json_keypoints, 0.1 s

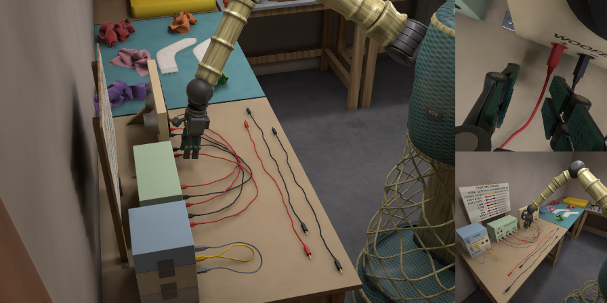R 758 -543 64, 20 -9 -98, -37 -93 1, 40. Base. Camera 1555 804 1193, -47 -66 -59, -80 60 -3
{"arm": {"points": [734.6, -532.8, 181.1, 769.5, -515.5, 63.7, 747.3, -571.3, 64.2]}, "base": [0.0, 0.0, 0.000]}

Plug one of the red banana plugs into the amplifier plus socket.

{"arm": {"points": [732.8, -486.9, 197.9, 752.9, -462.6, 78.3, 737.3, -521.2, 79.1]}}
